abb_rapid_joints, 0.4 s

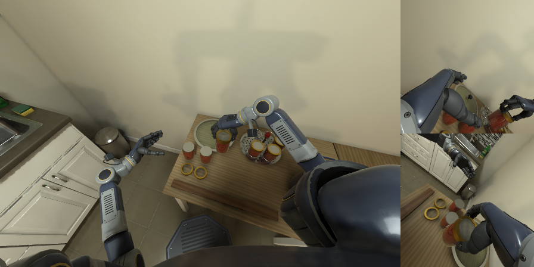R joints 69 53 -73 104 77 -81 -34, 440 -209 239, 0 0 -100, 50 86 0, 63, tips 15 7 125, 24 84 125, 6 86 125, -10 43 56, -22 42 51. L joints 8 2 6 89 86 -66 0, 483 79 232, 4 -100 -7, -100 -4 0, 96, tips 15 12 123, 21 -106 124, 4 -106 126, -12 -107 122, -27 -103 103. Torso joints 689. Base. Camera 106 -19 743, 60 -14 -79, -23 -97 0
T_ROB_R: MoveAbsJ [68.7,52.6,-72.8,104.4,76.5,-81.5,-34.2], vmax, fine, tool0;
T_ROB_R: g_MoveTo 62.6;
T_ROB_R: Set_thumb [14.9,7.3,124.6];
T_ROB_R: Set_index [24.1,83.9,125.4];
T_ROB_R: Set_middle [6.3,86.0,125.4];
T_ROB_R: Set_ring [-10.4,43.0,56.0];
T_ROB_R: Set_little [-22.0,41.8,50.8];
T_ROB_L: MoveAbsJ [8.4,1.9,6.4,88.9,86.0,-65.7,-0.1], vmax, fine, tool0;
T_ROB_L: g_MoveTo 96.0;
T_ROB_L: Set_thumb [14.8,12.2,122.6];
T_ROB_L: Set_index [21.2,-105.9,124.2];
T_ROB_L: Set_middle [4.0,-106.0,125.6];
T_ROB_L: Set_ring [-12.4,-106.9,121.5];
T_ROB_L: Set_little [-27.5,-103.2,102.9];
Set_torso [689.2];
Set_base [0.0,0.0,0.0];

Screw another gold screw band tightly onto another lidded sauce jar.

T_ROB_R: MoveAbsJ [43.3,67.1,-66.7,71.4,98.0,-98.9,-80.3], vmax, fine, tool0;
T_ROB_R: g_MoveTo 47.1;
T_ROB_R: Set_thumb [16.8,44.2,117.6];
T_ROB_R: Set_index [22.1,66.4,123.4];
T_ROB_R: Set_middle [6.6,68.0,122.3];
T_ROB_R: Set_ring [-10.7,43.3,55.9];
T_ROB_R: Set_little [-21.3,40.9,51.4];
T_ROB_L: MoveAbsJ [0.0,4.0,-0.7,83.6,87.8,-51.0,-2.9], vmax, fine, tool0;
T_ROB_L: Set_thumb [15.4,13.1,122.5];
T_ROB_L: Set_index [21.1,-105.4,124.8];
T_ROB_L: Set_middle [4.0,-106.1,125.6];
T_ROB_L: Set_ring [-12.3,-106.6,121.1];
T_ROB_L: Set_little [-28.2,-103.9,102.6];
